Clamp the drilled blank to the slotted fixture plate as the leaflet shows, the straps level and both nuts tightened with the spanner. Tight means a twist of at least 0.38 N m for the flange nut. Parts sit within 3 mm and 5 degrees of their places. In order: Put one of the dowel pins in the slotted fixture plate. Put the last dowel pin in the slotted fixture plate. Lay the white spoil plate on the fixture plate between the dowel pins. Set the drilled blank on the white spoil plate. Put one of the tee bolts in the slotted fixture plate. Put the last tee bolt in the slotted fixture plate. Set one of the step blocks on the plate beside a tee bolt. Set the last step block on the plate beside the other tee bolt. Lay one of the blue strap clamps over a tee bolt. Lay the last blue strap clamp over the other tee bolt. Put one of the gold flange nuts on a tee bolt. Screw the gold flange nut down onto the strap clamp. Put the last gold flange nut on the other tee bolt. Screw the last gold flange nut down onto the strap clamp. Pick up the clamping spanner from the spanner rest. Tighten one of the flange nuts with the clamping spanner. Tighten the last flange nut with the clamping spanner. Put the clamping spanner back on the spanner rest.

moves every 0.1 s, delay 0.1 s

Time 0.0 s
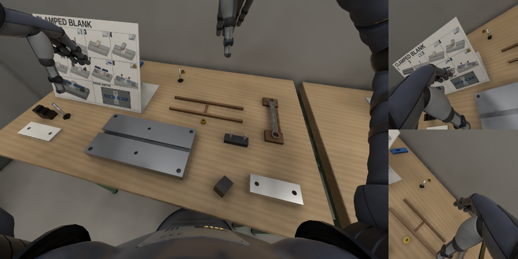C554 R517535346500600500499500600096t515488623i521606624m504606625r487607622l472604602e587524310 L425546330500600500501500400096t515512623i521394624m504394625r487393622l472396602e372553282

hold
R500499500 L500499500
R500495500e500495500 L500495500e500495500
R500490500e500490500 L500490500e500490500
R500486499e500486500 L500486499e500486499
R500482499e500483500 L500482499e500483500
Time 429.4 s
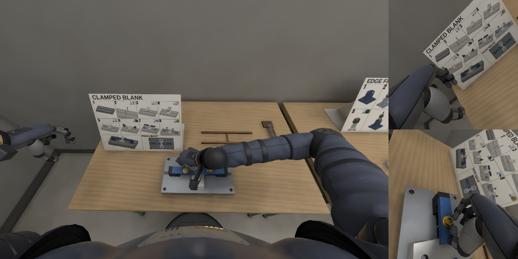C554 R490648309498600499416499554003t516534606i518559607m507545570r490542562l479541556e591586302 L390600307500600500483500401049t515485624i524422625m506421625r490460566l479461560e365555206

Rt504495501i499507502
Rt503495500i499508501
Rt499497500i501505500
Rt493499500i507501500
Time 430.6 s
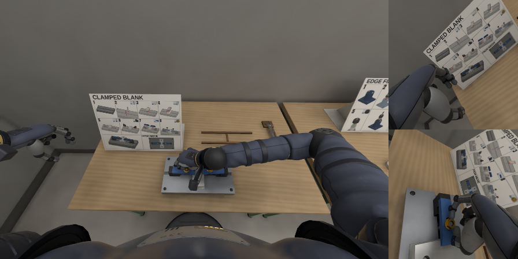C554 R490648309498600499416498554000t508537606i527557608m507545570r490542562l479541556e591586302 L390600307500600500483500401049t515485624i524422625m506421625r490460566l479461560e365555206

Rt505501499i496498498
Rt506500499i496498498
Rt507500499i496498499
Rt506500499i496498499
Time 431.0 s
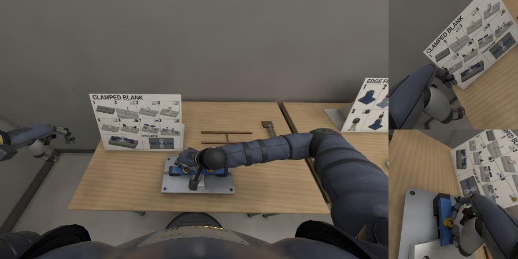C554 R490648309498600499416498554000t513536606i523558607m507545570r490542562l479541556e591586302 L390600307500600500483500401049t515485624i524422625m506421625r490460566l479461560e365555206

Rt506501499i496498499
Rt506501499
hold
Rt504494501i499507501
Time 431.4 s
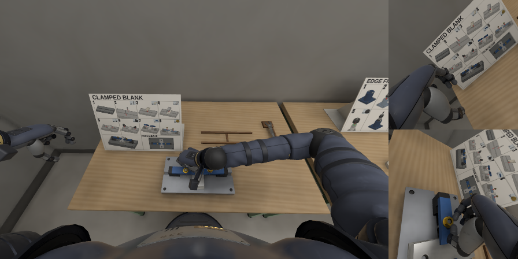C554 R490648309498600499416499554001t516535605i519557607m507545570r490542562l479541556e591586302 L390600307500600500483500401049t515485624i524422625m506421625r490460566l479461560e365555206

Rt503493501i498510502
Rt501494501i499509502
Rt496497500i504504500
Rt489500500i509499500
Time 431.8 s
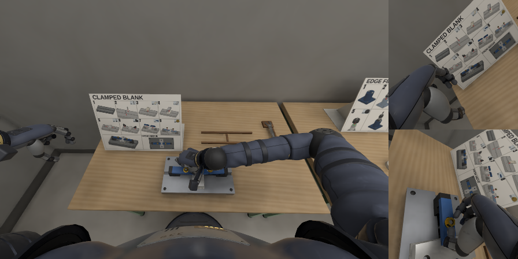C554 R490648309498600499416498554012t518528606i518567609m507545570r490542562l479541556e591586302 L390600307500600500483500401049t515485624i524422625m506421625r490460566l479461560e365555206

Rt487502500i512496500
Rt490504500i509495500
Rt497505500i503494499
Rt502507499i497493498
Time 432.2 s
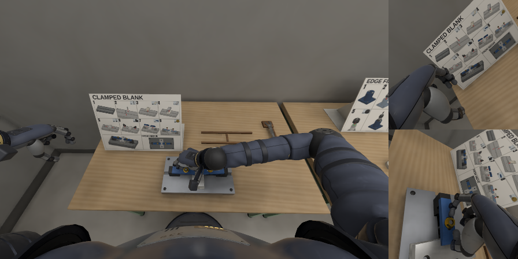C554 R490648309498600499416498554008t505531606i530563608m507545570r490542562l479541556e591586302 L390600307500600500483500401049t515485624i524422625m506421625r490460566l479461560e365555206

Rt505508499i495492498
Rt506505499
Ri497497499
Rt505501499i497498498
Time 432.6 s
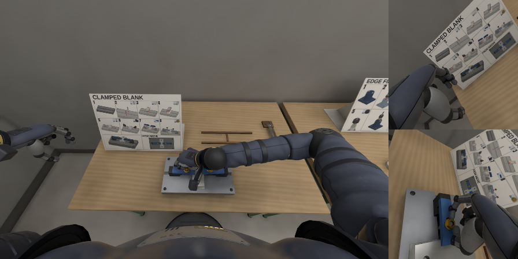C554 R490648309498600499416498554000t509537606i527557608m507545570r490542562l479541556e591586302 L390600307500600500483500401049t515485624i524422625m506421625r490460566l479461560e365555206

Rt505501499i496498498
Rt506501499i496498498
Rt506501498i495498498
Rt506501499i495498499
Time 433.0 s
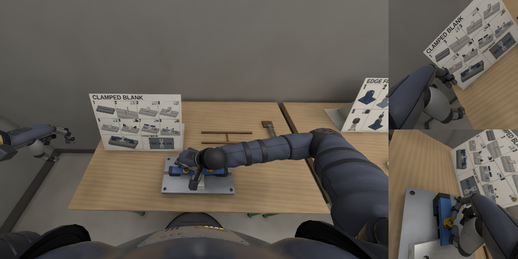C554 R490648309498600499416498554000t513536606i523558607m507545570r490542562l479541556e591586302 L390600307500600500483500401049t515485624i524422625m506421625r490460566l479461560e365555206

Rt506501499
hold
Rt504495501i499506502
Rt504493501i499509502
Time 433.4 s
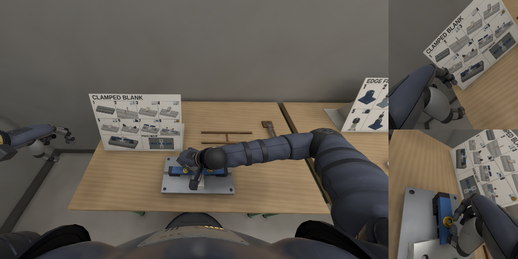C554 R490648309498600499416498554002t517534606i518558607m507545570r490542562l479541556e591586302 L390600307500600500483500401049t515485624i524422625m506421625r490460566l479461560e365555206

Rt503494501
Rt498497500i502505500
Rt491500500i507501500
Rt487502500i511497500
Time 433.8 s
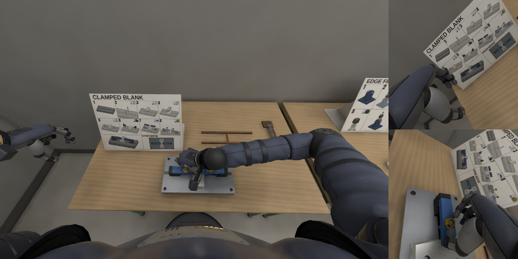C554 R490648309498600499416498554012t516528606i520566608m507545570r490542562l479541556e591586302 L390600307500600500483500401049t515485624i524422625m506421625r490460566l479461560e365555206

Rt487503500i510496500
Rt494504500i505494499
Rt500506499i499493498
Rt505508499i496492498
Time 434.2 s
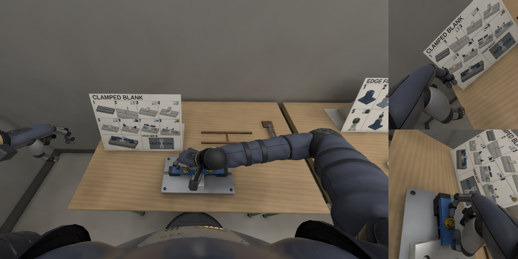C554 R490648309498600499416498554006t505532606i530561608m507545570r490542562l479541556e591586302 L390600307500600500483500401049t515485624i524422625m506421625r490460566l479461560e365555206

Rt506506499i496494498
Ri497496499
Rt504502499i497497499
Rt505501499i496498499
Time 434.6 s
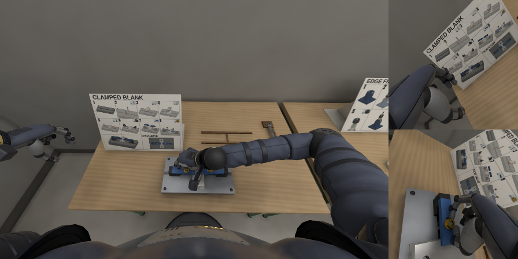C554 R490648309498600499416498554000t509537606i527558608m507545570r490542562l479541556e591586302 L390600307500600500483500401049t515485624i524422625m506421625r490460566l479461560e365555206

Rt506501499i496498498
Rt506501499i495498498
Rt506501498i496498498
Rt506501499i496498499
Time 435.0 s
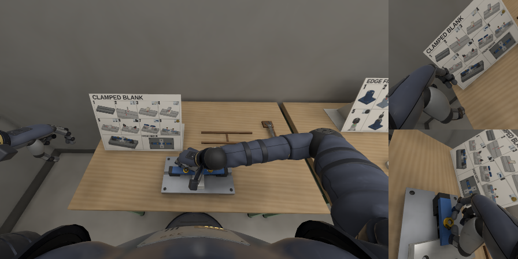C554 R490648309498600499416498554000t514536606i521558607m507545570r490542562l479541556e591586302 L390600307500600500483500401049t515485624i524422625m506421625r490460566l479461560e365555206

Rt506501499
Rt504495501i498505502
Rt504494501i499508502
Rt503494501i499509502
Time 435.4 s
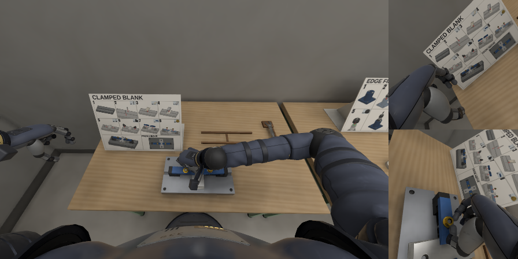C554 R490648309498600499416498554004t517533606i518559607m507545570r490542562l479541556e591586302 L390600307500600500483500401049t515485624i524422625m506421625r490460566l479461560e365555206

Rt500496500
Rt493499500i505502500
Rt488501500i510498499
Rt487503500i512496499
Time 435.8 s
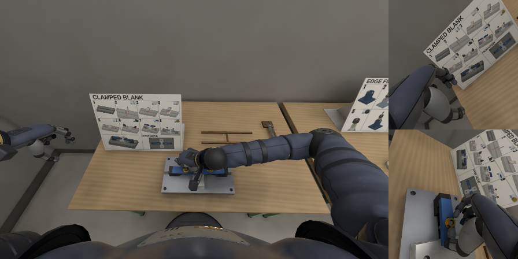C554 R490648309498600499416498554012t513529606i523566609m507545570r490542562l479541556e591586302 L390600307500600500483500401049t515485624i524422625m506421625r490460566l479461560e365555206

Rt492503500i508495499
Rt498505500i501494500
Rt503507499i496492499
Rt505508498i495492498
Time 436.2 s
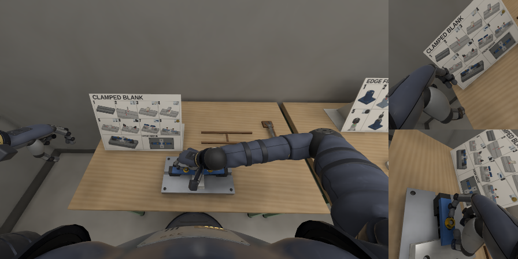C554 R490648309498600499416498554003t506534606i528559608m507545570r490542562l479541556e591586302 L390600307500600500483500401049t515485624i524422625m506421625r490460566l479461560e365555206

Rt505505499
Rt504502499i497497498
Rt505502499i497498498
Rt506501499i496498498
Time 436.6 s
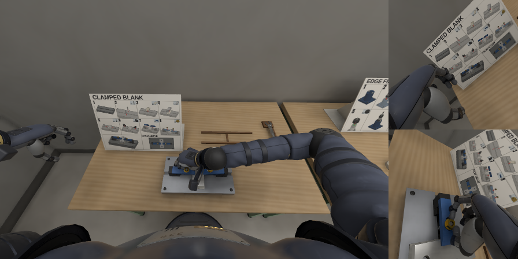C554 R490648309498600499416498554000t509536606i526557608m507545570r490542562l479541556e591586302 L390600307500600500483500401049t515485624i524422625m506421625r490460566l479461560e365555206

Rt507501499i496498498
Rt506501499i495498499
Rt506501499i496498499
Rt506501499
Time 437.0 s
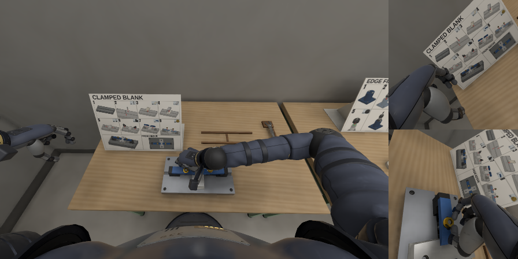C554 R490648309498600499416498554001t515536606i520558607m507545570r490542562l479541556e591586302 L390600307500600500483500401049t515485624i524422625m506421625r490460566l479461560e365555206

Ri499499500
Rt504495501i499506502
Rt503493501i498509502
Ri498509501
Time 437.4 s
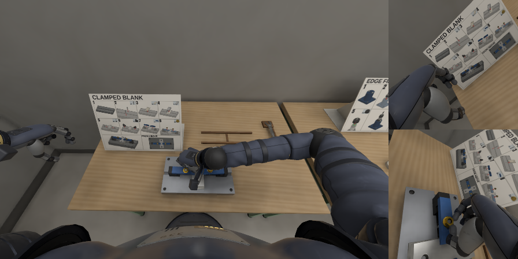C554 R490648309498600499416498554007t518531606i518561608m507545570r490542562l479541556e591586302 L390600307500600500483500401049t515485624i524422625m506421625r490460566l479461560e365555206

Rt497497500i503505500
Rt491500500i509500500
Rt487502500i512497500
Rt489503500i509495500
